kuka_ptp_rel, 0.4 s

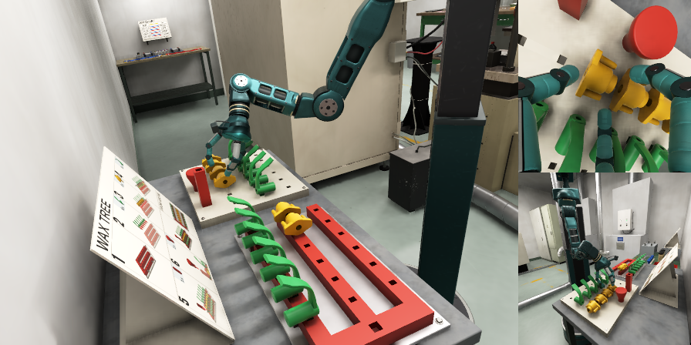R joints -20 21 93 48 -105 70, 488 257 939, 33 31 -89, 72 -70 2, 63, tips 0 -40 152, 34 20 153, -34 20 153. Torso joints 746. Base. Camera -58 1035 1369, 43 -78 -44, -90 -43 -13

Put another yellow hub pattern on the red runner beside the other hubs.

PTP_REL {A1 -0.57, A2 -0.06, A3 -5.34, A4 -1.18, A5 4.36, A6 -3.97}
GRIP(62.5)
